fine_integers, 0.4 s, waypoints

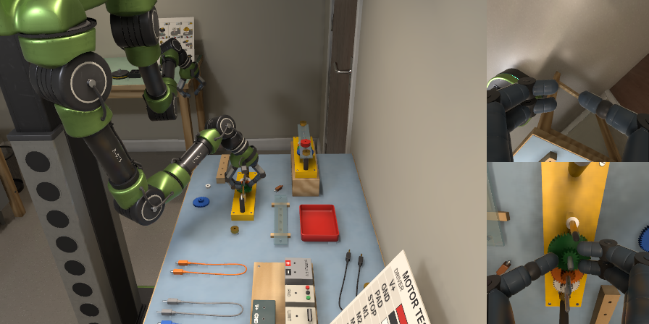R 376 156 57, -3 0 -100, -99 -17 3, 20, tips 0 -19 130, 12 18 131, -12 18 131. L 100 759 142, 0 0 -100, 85 53 0, 22, tips 0 20 130, 12 -19 130, -12 -19 131. Base. Camera 499 -1005 851, -9 85 -51, 100 7 -5
37586,15575,5748,23814,-20138,-329,1987,0,-1884,12987,1152,1832,13094,-1151,1793,13091,10017,75904,14164,15246,27449,-43,2192,0,2020,12957,1151,-1861,13024,-1151,-1905,13059,0,0,0

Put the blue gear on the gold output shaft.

37230,15497,10096,23814,-20137,-328,1980,0,-1891,13003,1151,1798,13089,-1152,1781,13084,10017,75903,14168,15244,27446,-41,2225,0,2025,12951,1152,-1871,13016,-1151,-1914,13051,-2,1,3
